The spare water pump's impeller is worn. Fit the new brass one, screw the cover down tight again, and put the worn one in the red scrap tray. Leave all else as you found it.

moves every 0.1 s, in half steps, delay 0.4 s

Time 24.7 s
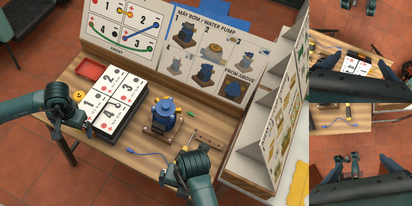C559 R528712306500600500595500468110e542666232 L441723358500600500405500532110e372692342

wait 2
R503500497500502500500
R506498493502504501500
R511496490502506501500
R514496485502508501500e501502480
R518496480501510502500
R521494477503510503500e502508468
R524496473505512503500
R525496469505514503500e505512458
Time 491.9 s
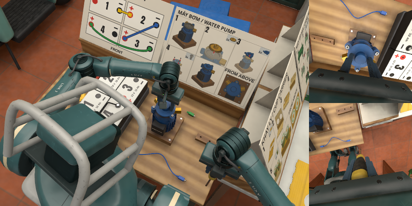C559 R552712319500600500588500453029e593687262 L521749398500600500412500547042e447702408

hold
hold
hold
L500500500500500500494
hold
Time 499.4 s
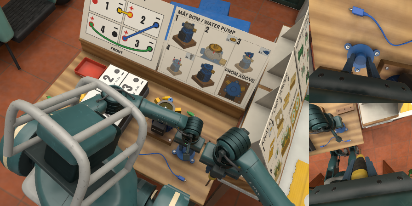C559 R552712319500600500588500453029e592687262 L544787367500600499411500547034e472718386

L500506500
L500504500
L498504499
L500506500
L500498500
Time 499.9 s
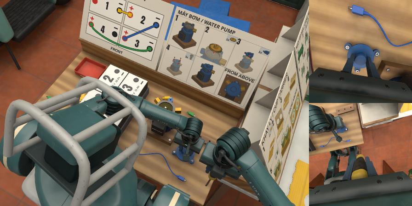C559 R552712319500600500588500453029e592687262 L544788367500600499411500546034e472719385

hold
hold
hold
hold
hold
L498500499500500500515
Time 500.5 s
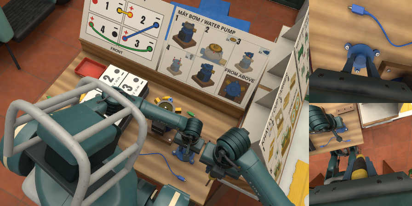C559 R552713319500600500588500453029e593687262 L544789367500600499411500547034e472719385

L498500499500500500512
hold
hold
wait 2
L500488500
L502474501
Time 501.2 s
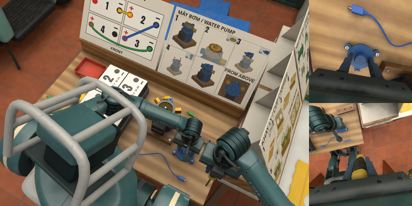C559 R552712319500600500588500453029e592687262 L543789367500600499412500547046e472719385

L502458501
L500444500
L498430499
L498424501
L497418503
L497416505
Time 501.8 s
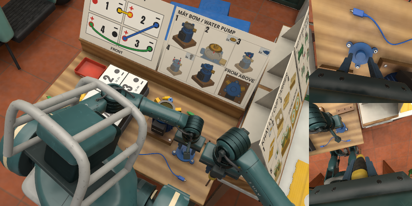C559 R552712319500600500588500453029e593687262 L544780367500600499411501546046e472715387

L495418509
L493424511499500502503
L491432512
L487440517500500500493
L477450533
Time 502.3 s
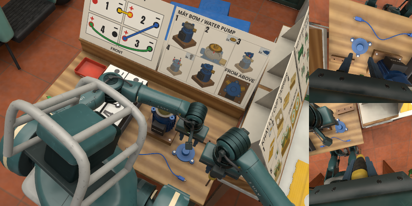C559 R552712319500600500588500453029e593687262 L543759368500600499411501547046e471704391

L466456551500500500496
L457468561
L454480564
L454490562
L457498561502502501497
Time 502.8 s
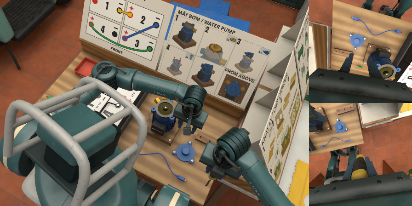C559 R552712319500600500588500453029e593687262 L539745374500600499411501546040e468697395

L458504557
L461508552e459514520
L470508542
L482506528
L492504514
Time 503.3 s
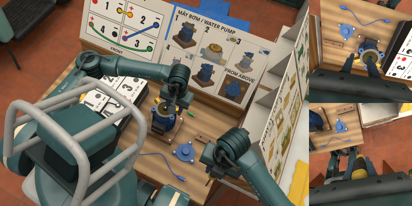C559 R552712319500600500588500453029e592687262 L527741390501600500412500547037e454695404

L497502505500500500503
hold
L501500498
L501500498499500502496
hold
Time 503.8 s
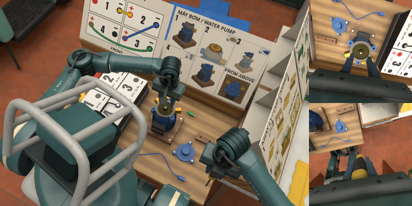C559 R552713319500600500588500453029e592686262 L521742398500600500412500547037e447697408

L500500500500500500500
hold
hold
L500504500
L500508500500500500497
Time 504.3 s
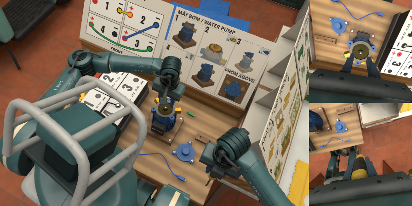C559 R552712319500600500588500453029e592686262 L521742398500600500412500548036e447697408

L500512500500500500507
L501518498
L499522498
L499524498
L501522498
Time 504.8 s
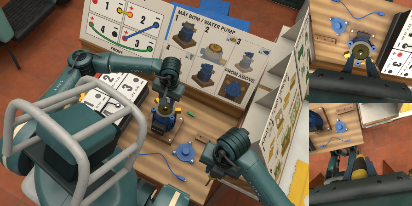C559 R552712319500600500588500453029e592686262 L521743398500600500412500547033e447697408

L501520498500500500497
L500516500
L498510499
L500504500
hold
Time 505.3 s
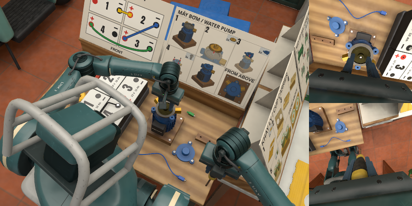C559 R552712319500600500588500453029e592686262 L521749398500600500412500547033e447700408

hold
hold
L498500499500500500494
L498502499500500500470
hold
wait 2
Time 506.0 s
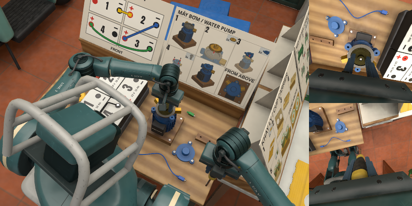C559 R552712319500600500588500453029e592686262 L521751398500600500412500547030e447701408

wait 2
L500500500
L500496500
L500492500
L502488501
L502488501
L500490500
L500490500
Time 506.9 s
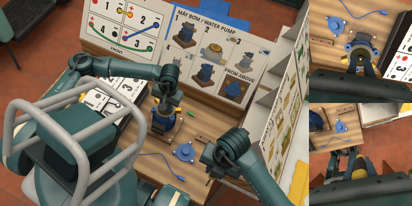C559 R552713319500600500588500453029e592686262 L521751397500600500412500547019e446701408

L500490500
L500490500
L500490500
L500490500
L500490500
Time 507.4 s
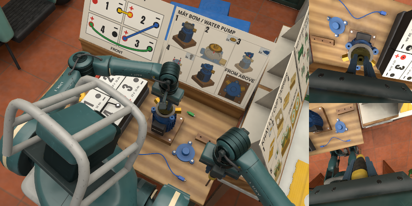C559 R552712319500600500588500453029e592686262 L521748398500600500412500547019e447700408

L500490500
L500490500
L500492500
hold
L500498500
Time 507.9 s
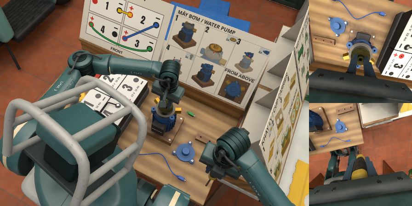C559 R552712319500600500588500453029e592686262 L521746398500600500412500547019e447699408

hold
hold
L492490506
L482482514
L466478526
L453482537500498500500
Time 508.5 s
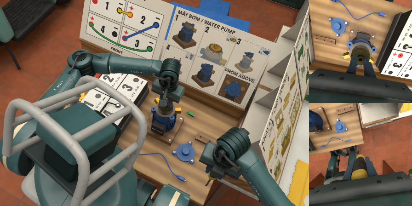C559 R552712319500600500588500453029e592686262 L521744398500600500412500547019e447698408

L444492547500496500500
L438500554500494500500
L431506556500494500500
L427506557500494500500
L429508558500494500500
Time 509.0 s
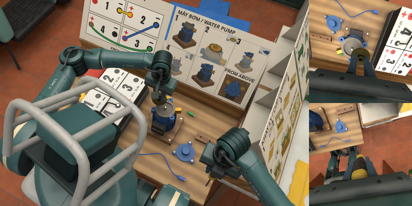C559 R552712319500600500588500453029e592686262 L511740405500600500411500546019e437696411

L431508558
L428510560499496502500
L428510560500494500500
L428512561500494500500
L428512560500494500500
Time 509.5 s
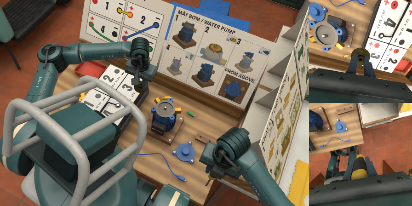C559 R552712319500600500588500453029e592686262 L494742419501600500409501542019e421697414

L430514560500494500500
L433514559500494500500
L431514558500494500500
L428514560
L423518562502496501500
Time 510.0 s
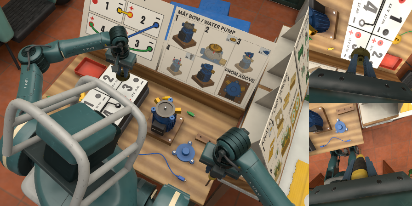C559 R552712319500600500588500453029e592686262 L473746437501600499407501537019e402699412

L421522564501494502500
L419528563499494502500
L421532562500494500500
L429534558
L439538552502496501500
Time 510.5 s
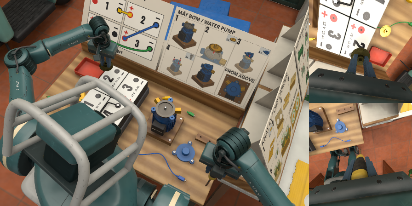C559 R552712319500600500588500453029e592686262 L456750451501600500406501533019e394700410

L456544542502496501500
L471550532500496500500
L484558523
L490564516
L494558509
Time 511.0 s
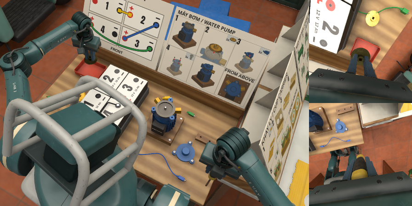C559 R552712319500600500588500453029e592686262 L437759467501600500404501529019e389702408

L498542506
L499520502
hold
hold
hold
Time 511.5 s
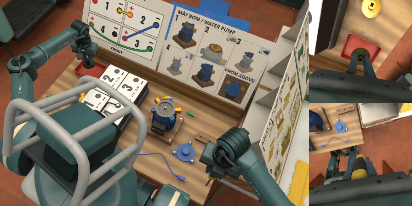C559 R552712319500600500588500453029e592686262 L433775471501600499404501528019e393709409

L500502500
L500506500
L502514501
L502518501
L500520500
L500522500
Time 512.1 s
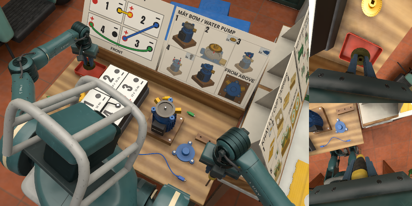C559 R552712319500600500588500453029e592686262 L433776472501600500404501528019e393709409

L500520500
L502518501
L500514500
L500510500
hold
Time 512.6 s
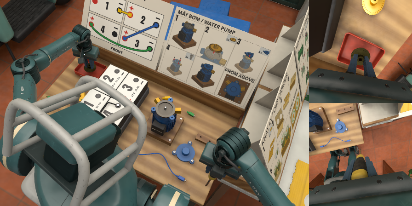C559 R552712319500600500588500453029e592686262 L433781472501600499404501527019e395711409

L500502500
L500500500
hold
hold
L500500500
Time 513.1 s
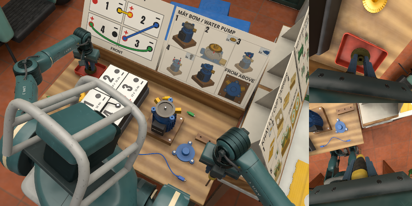C559 R552712319500600500588500453029e592686262 L433784472501600499404501528019e396713409

L500504500
L500508500
L500508500
L500506500
L498506499
L498506499
L500506500
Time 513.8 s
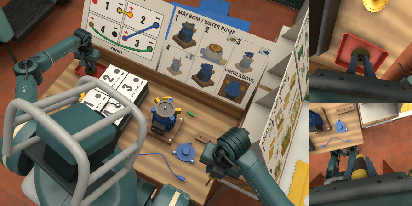C559 R552712319500600500588500453029e592686262 L433785472501600499404501528019e396713409

L500506500
L500506500
L500506500
L500500500
hold
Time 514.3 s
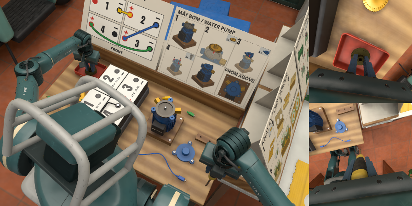C559 R552712319500600500588500453029e592686262 L433787472501600499404501527019e397714409

hold
hold
hold
hold
L500500500500500500515
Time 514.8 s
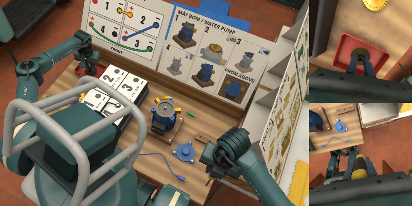C559 R552712319500600500588500453029e592686262 L433788472501600499404501528019e397714409

hold
hold
hold
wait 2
L500490500
L501478498
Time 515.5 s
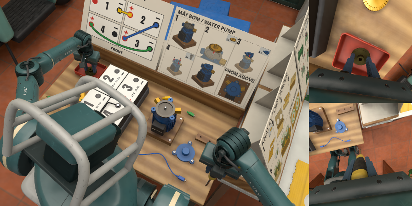C559 R552712319500600500588500453029e592686262 L433788472501600500404501528034e397714409

L501466498
L499458498
L495464488500502500500
L492472475500504500500
L486480459499506502500
L481484445500506500500
L480488437500506500500
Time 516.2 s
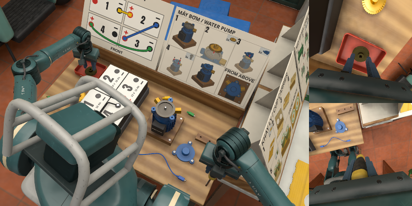C559 R552712319500600500588500453029e592686262 L433781471501600500404501528034e394711409

L480490437500506500504
L481496439498506501500
L482500442498506499500
L486504444498508499500
L488504445500508500500
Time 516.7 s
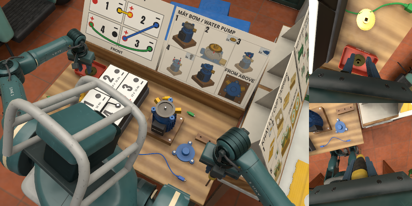C559 R552712319500600500588500453029e592686262 L429776460500600500405500532034e381708404

L491508448500506500500
L491510454498506499500
L493508465498504499503
L494506476
L497502489500502500497
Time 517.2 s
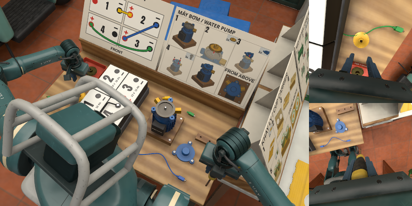C559 R552712319500600500588500453029e592686262 L425776443500600500408500539038e367705395

hold
L500500500
hold
hold
hold
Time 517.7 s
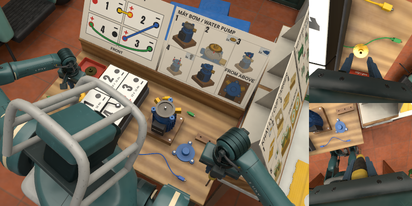C559 R552712319500600500588500453029e592686262 L423777436500600500409500541037e365705393

L500504500
L500508500500498500503
L500514500
L500518500500498500496
L500522500
L500524500500498500497
L500524500500496500500
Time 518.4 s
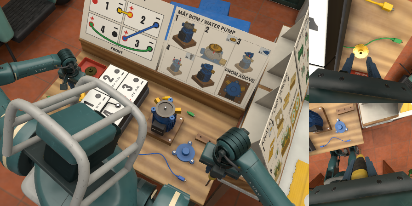C559 R552712319500600500588500453029e592686262 L423778436500600500409500541039e365705393

L498524499
L500522500
L500520500
L500516500500500500503
L500512500
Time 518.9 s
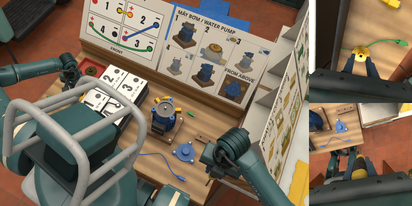C559 R552712319500600500588500453029e592686262 L423784436500600500408500538032e366707393

hold
L500500500500500500495
hold
hold
L500500500
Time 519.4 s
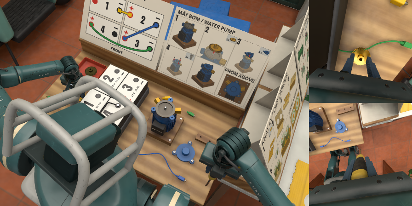C559 R552712319500600500588500453029e592686262 L423789436500600500408500538035e367708394

hold
hold
L500500500500500500494
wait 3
L500500500500500500476
hold
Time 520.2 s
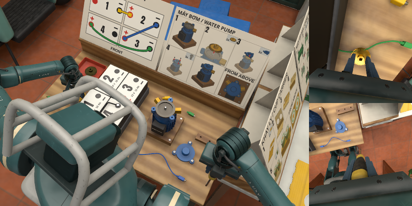C559 R552712319500600500588500453029e592686262 L423789436500600500408500538027e367708394

hold
hold
hold
hold
L500498500
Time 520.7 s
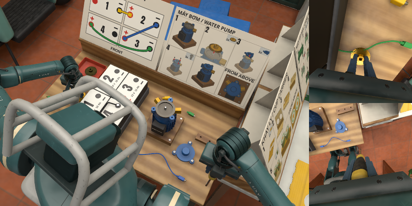C559 R552712319500600500588500453029e592686262 L423789436500600500408500538019e367708394

L500494500
L500488500
L500484500
L498482499
L496480499
L498478501
L499480502
L500486500
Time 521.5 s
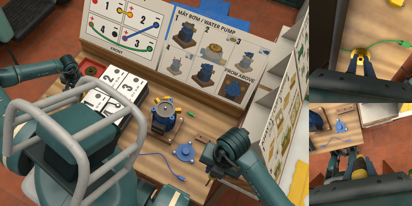C559 R552712319500600500588500453029e592686262 L423786436500600500408500538019e366708394

hold
hold
hold
L500486500
L500468500
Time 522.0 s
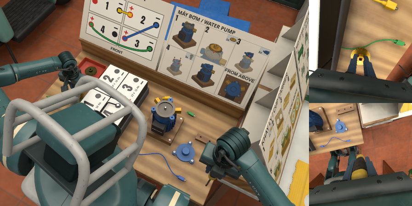C559 R552712319500600500588500453029e592686262 L423782436500600500408500538019e365706393

L500446500
L502434501
L506426500
L516426496
L538430489
L563436482e532490529
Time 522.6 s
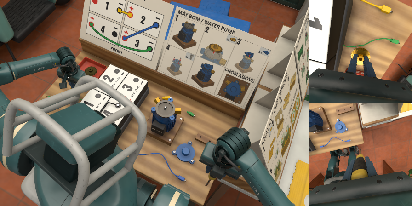C559 R552712319500600500588500453029e592686262 L423774436500600500408500538019e364704392

L577446477
L579456474
L580466472500502500500
L580470472
L579474469500504500500
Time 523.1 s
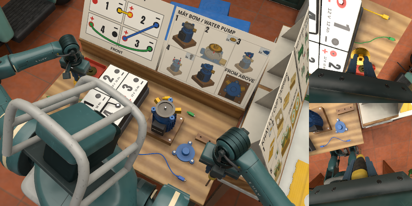C559 R552712319500600500588500453029e592686262 L433755433500600500408500538019e366701395

L579476467
L583478468500504500500
L585480467e575492530
L586484465
L586486465501504498500
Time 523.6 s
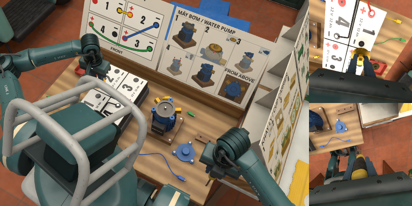C559 R552712319500600500588500453029e592686262 L454747425499600500409500540019e381701405

L586488465
L586492465500504500500
L583496466
L586498465500502500500
L586498463
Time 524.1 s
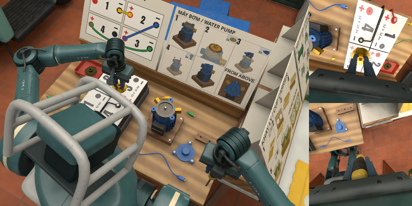C559 R552712319500600500588500453029e593687262 L477742416500600500410500543019e401700412

L589498462501502498500
L586498463
L582500464501502498500
L570502471500502500500
L558504476
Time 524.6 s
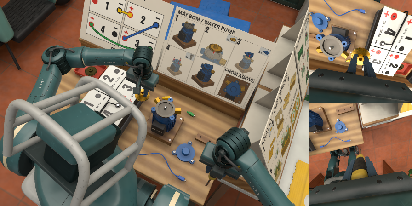C559 R552712319500600500588500453029e592687262 L500742407499600500410499544019e424700413

L540514482
L524522488
L512516495
hold
L500500500
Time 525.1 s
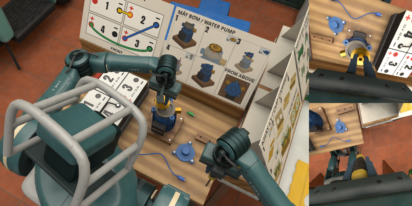C559 R552712319500600500588500453029e592687262 L519742399499600500411499546019e444699409

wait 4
L498502499500502500500
L498506499
L500508500
L500508500
L501506498
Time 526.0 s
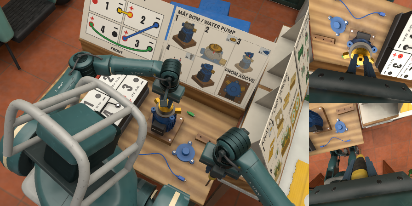C559 R552712319500600500588500453029e592687262 L521745398499600500411499546019e447700408

L500506500
L500506500
L499508502
L499506502
L499506502
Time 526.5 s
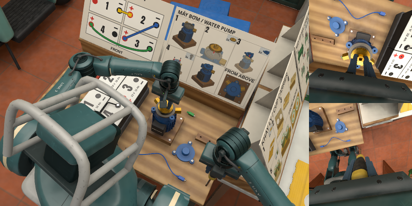C559 R552712319500600500588500453029e592687262 L521747398499600500412499547019e447701408

L502506501
L502508501
L502508501
L499506502
L499506502
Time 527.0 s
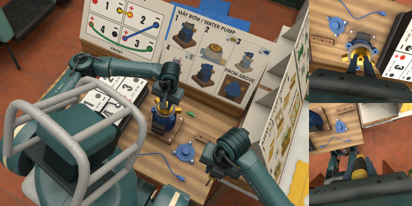C559 R552712319500600500588500453029e592687262 L521749398499600500412500547019e447702408

L500506500
L502508501
L502508501
L500500500
hold
